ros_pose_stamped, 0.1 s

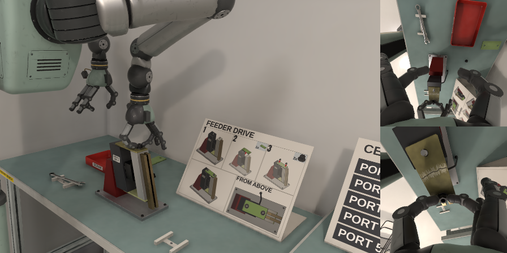R 350 -94 210, 1 -1 -100, 98 -19 1, 14, tips 0 -18 129, 23 79 144, 0 14 131, -23 78 145. L 360 154 287, 0 -1 -100, 100 7 0, 53, tips 0 36 133, 23 -103 129, 0 -35 135, -23 -103 129. Base. Camera -307 -938 598, 70 66 -28, 70 -71 6
right_pose: {position: {x: 0.3503, y: -0.0938, z: 0.2101}, orientation: {x: 0.770, y: 0.638, z: 0.001, w: 0.005}}
right_gripper: {position: 0.0144}
right_thumb: {thumb_x: 0.0000, thumb_y: -0.0176, thumb_z: 0.1290}
right_index: {index_x: 0.0230, index_y: 0.0794, index_z: 0.1445}
right_middle: {middle_x: 0.0000, middle_y: 0.0145, middle_z: 0.1308}
right_ring: {ring_x: -0.0230, ring_y: 0.0780, ring_z: 0.1451}
left_pose: {position: {x: 0.3603, y: 0.1542, z: 0.2868}, orientation: {x: 0.681, y: 0.732, z: -0.001, w: 0.004}}
left_gripper: {position: 0.0533}
left_thumb: {thumb_x: 0.0000, thumb_y: 0.0363, thumb_z: 0.1327}
left_index: {index_x: 0.0230, index_y: -0.1027, index_z: 0.1291}
left_middle: {middle_x: 0.0000, middle_y: -0.0347, middle_z: 0.1346}
left_ring: {ring_x: -0.0230, ring_y: -0.1026, ring_z: 0.1292}
base: {forward: 0.0000, left: 0.0000, turn_left: 0.000}

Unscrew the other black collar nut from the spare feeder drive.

right_pose: {position: {x: 0.3502, y: -0.0951, z: 0.2094}, orientation: {x: 0.772, y: 0.636, z: 0.001, w: 0.005}}
right_thumb: {thumb_x: 0.0000, thumb_y: -0.0186, thumb_z: 0.1290}
right_index: {index_x: 0.0230, index_y: 0.0802, index_z: 0.1445}
right_middle: {middle_x: 0.0000, middle_y: 0.0155, middle_z: 0.1308}
right_ring: {ring_x: -0.0230, ring_y: 0.0784, ring_z: 0.1450}
left_pose: {position: {x: 0.3604, y: 0.1538, z: 0.2869}, orientation: {x: 0.681, y: 0.732, z: -0.001, w: 0.004}}
left_gripper: {position: 0.0539}
left_thumb: {thumb_x: 0.0000, thumb_y: 0.0363, thumb_z: 0.1321}
left_index: {index_x: 0.0230, index_y: -0.1029, index_z: 0.1287}
left_middle: {middle_x: 0.0000, middle_y: -0.0353, middle_z: 0.1349}
left_ring: {ring_x: -0.0230, ring_y: -0.1020, ring_z: 0.1296}
